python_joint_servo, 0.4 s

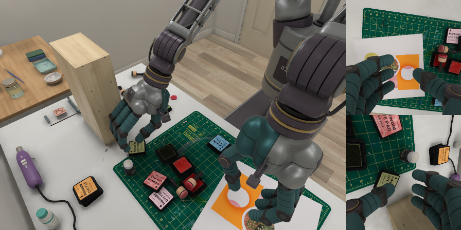R joints -9 68 -10 51 -28 37 30, 1067 -152 90, 48 -8 -87, 86 -14 48, 40, tips 0 -36 232, 37 33 234, 0 33 234, -37 32 235. L joints -2 65 -10 34 -12 73 97, 980 260 184, 14 1 -99, 13 -99 1, 44, tips 0 38 232, 37 -35 235, 0 -35 235, -37 -35 234. Torso joints 16. Camera 1273 311 707, -46 -52 -72, -74 67 -1
right.servo_j([-0.151, 1.188, -0.181, 0.890, -0.486, 0.640, 0.525])
right.gripper.move(0.040)
right.move_thumb(0.000, -0.036, 0.232)
right.move_index(0.037, 0.033, 0.234)
right.move_middle(0.000, 0.033, 0.234)
right.move_ring(-0.037, 0.032, 0.235)
left.servo_j([-0.035, 1.137, -0.171, 0.589, -0.209, 1.268, 1.696])
left.gripper.move(0.044)
left.move_thumb(0.000, 0.038, 0.232)
left.move_index(0.037, -0.035, 0.235)
left.move_middle(0.000, -0.035, 0.235)
left.move_ring(-0.037, -0.035, 0.234)
torso.move(0.016)

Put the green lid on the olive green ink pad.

right.servo_j([-0.143, 1.197, -0.183, 0.881, -0.490, 0.619, 0.518])
right.move_thumb(0.000, -0.035, 0.231)
right.move_ring(-0.037, 0.033, 0.235)
left.servo_j([-0.035, 1.141, -0.170, 0.580, -0.208, 1.276, 1.695])
left.gripper.move(0.045)
left.move_thumb(0.000, 0.037, 0.232)
left.move_index(0.037, -0.034, 0.235)
